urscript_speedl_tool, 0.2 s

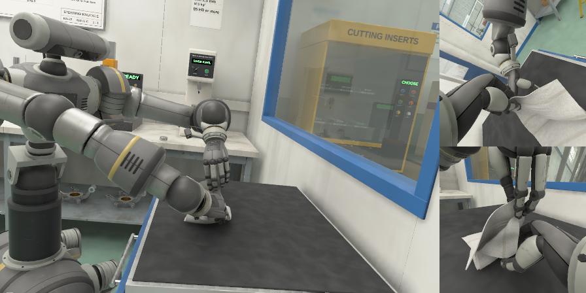R 1 336 763, -16 77 62, 87 -19 46, 34, tips 13 16 105, 17 62 105, 3 63 105, -11 63 102, -23 65 92. L 12 256 766, 21 98 -5, 5 4 100, 0, tips 13 -34 106, 18 -46 106, 5 -45 107, -11 -38 102, -23 -40 92. Camera 383, 2 20 98, 99 -12 0

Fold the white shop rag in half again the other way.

speedl(in_tool([0.000, 0.000, 0.000, 0.00, 0.00, 0.00]), a=5) # right
rq_move(155) # right
set_thumb([0.002, 0.013, 0.000]) # right
set_index([0.000, -0.006, 0.000]) # right
set_middle([0.000, -0.012, 0.001]) # right
set_ring([0.000, -0.007, 0.000]) # right
set_little([0.000, 0.000, 0.000]) # right
speedl(in_tool([0.000, 0.000, 0.000, 0.00, 0.00, 0.00]), a=5) # left
rq_move(254) # left
set_thumb([0.000, 0.000, 0.000]) # left
set_index([0.000, 0.000, 0.000]) # left
set_middle([0.000, 0.000, 0.000]) # left
set_ring([0.000, 0.000, 0.000]) # left
set_little([0.000, 0.000, 0.000]) # left
